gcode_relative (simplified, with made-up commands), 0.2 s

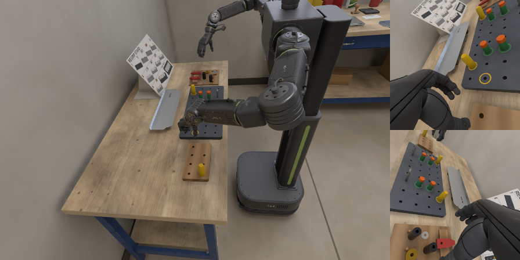R 421 -344 1036, 0 0 -100, 58 82 0, 81, tips 13 -10 103, 18 89 104, 3 90 105, -11 90 102, -24 88 86. L 444 302 963, 0 1 -100, -71 70 1, 40, tips 12 -13 104, 20 -65 105, 5 -66 105, -9 -34 56, -18 -33 49. Base. Camera 273 950 1593, 17 -72 -68, -99 -13 -11

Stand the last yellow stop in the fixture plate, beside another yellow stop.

T2 G91 G1 X-17.4 Y45.2 Z-1.0 A0.0 B0.0 C0.0 S40.1
